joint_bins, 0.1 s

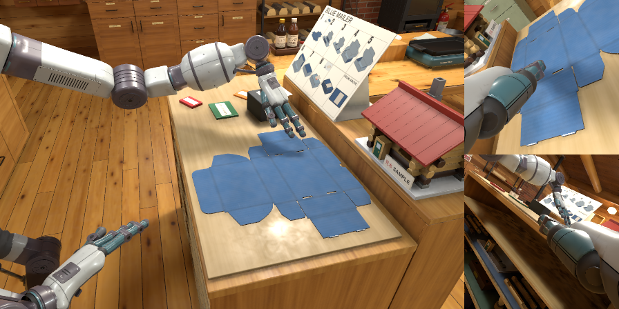R joints -27 64 8 137 12 -2 28, 394 -241 736, 39 33 -86, 66 55 51, 32, tips 72 128 92, 37 171 128, 6 190 126. L joints 85 16 -22 59 60 -86 -63, 934 168 819, 9 2 -100, -27 96 0, 33, tips 72 -128 91, 37 -174 124, 6 -190 126. Torso joints 385. Base. Camera 538 -760 1388, 21 79 -57, 96 -26 -1

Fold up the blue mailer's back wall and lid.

128 128 128 128 128 128 128 73 128 128 128 128 128 128 128 128 128 137 122 126 107 130 129 108 72 128 128 128 128 128 128 128 128 128 128 128 128 128
